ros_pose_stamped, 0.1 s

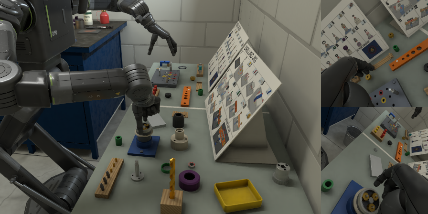R 434 -249 888, 1 3 -100, 0 100 3, 40, tips 14 8 124, 15 84 125, 6 43 69, -10 41 60, -22 41 54. L 429 271 972, 0 0 -100, -100 0 0, 96, tips 15 12 123, 21 -106 124, 4 -106 125, -13 -107 122, -28 -104 102. Base. Camera 589 -980 1334, -12 88 -46, 99 13 -1
right_pose: {position: {x: 0.4339, y: -0.2494, z: 0.8876}, orientation: {x: 0.002, y: 1.000, z: 0.017, w: 0.007}}
right_gripper: {position: 0.0401}
right_thumb: {thumb_x: 0.0144, thumb_y: 0.0083, thumb_z: 0.1244}
right_index: {index_x: 0.0148, index_y: 0.0837, index_z: 0.1254}
right_middle: {middle_x: 0.0065, middle_y: 0.0430, middle_z: 0.0688}
right_ring: {ring_x: -0.0098, ring_y: 0.0414, ring_z: 0.0595}
right_little: {little_x: -0.0222, little_y: 0.0409, little_z: 0.0545}
left_pose: {position: {x: 0.4292, y: 0.2706, z: 0.9717}, orientation: {x: 0.707, y: -0.707, z: 0.000, w: 0.001}}
left_gripper: {position: 0.0960}
left_thumb: {thumb_x: 0.0151, thumb_y: 0.0120, thumb_z: 0.1231}
left_index: {index_x: 0.0211, index_y: -0.1057, index_z: 0.1242}
left_middle: {middle_x: 0.0040, middle_y: -0.1062, middle_z: 0.1253}
left_ring: {ring_x: -0.0125, ring_y: -0.1069, ring_z: 0.1215}
left_little: {little_x: -0.0281, little_y: -0.1044, little_z: 0.1022}
base: {forward: 0.0000, left: 0.0000, turn_left: 0.000}

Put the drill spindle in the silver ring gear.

right_pose: {position: {x: 0.4341, y: -0.2534, z: 0.8952}, orientation: {x: 0.006, y: 1.000, z: 0.017, w: 0.006}}
right_gripper: {position: 0.0396}
right_thumb: {thumb_x: 0.0144, thumb_y: 0.0092, thumb_z: 0.1244}
right_index: {index_x: 0.0148, index_y: 0.0834, index_z: 0.1253}
right_middle: {middle_x: 0.0065, middle_y: 0.0434, middle_z: 0.0737}
right_ring: {ring_x: -0.0098, ring_y: 0.0406, ring_z: 0.0648}
right_little: {little_x: -0.0212, little_y: 0.0393, little_z: 0.0587}
left_pose: {position: {x: 0.4292, y: 0.2705, z: 0.9718}, orientation: {x: 0.707, y: -0.707, z: 0.000, w: 0.000}}
